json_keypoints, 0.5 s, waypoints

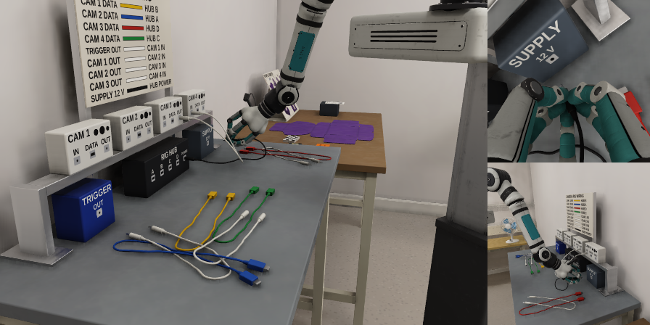R 739 195 65, 53 52 -66, -48 -46 -75, 11, tips 0 -13 143, 10 -4 143, 9 10 144, -10 10 144, -11 -4 142. Base. Camera -516 816 401, 85 -45 -29, -47 -88 0
{"arm": {"points": [675.3, 132.5, 144.5, 746.6, 202.5, 76.3, 731.9, 188.4, 53.3], "thumb": [0.0, -13.1, 143.2], "index": [9.9, -3.5, 142.5], "middle": [9.1, 9.8, 144.3], "ring": [-9.6, 9.7, 144.2], "little": [-10.7, -3.6, 142.3]}, "base": [0.0, 0.0, 0.000]}

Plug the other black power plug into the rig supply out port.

{"arm": {"points": [701.2, 161.9, 126.8, 770.6, 229.0, 54.8, 761.1, 219.8, 39.9], "thumb": [0.0, -10.5, 141.7], "index": [3.9, -1.5, 139.5], "middle": [2.1, 3.7, 139.2], "ring": [-2.6, 2.7, 139.2], "little": [-4.7, -1.6, 140.3]}, "base": [0.1, -0.1, 0.000]}
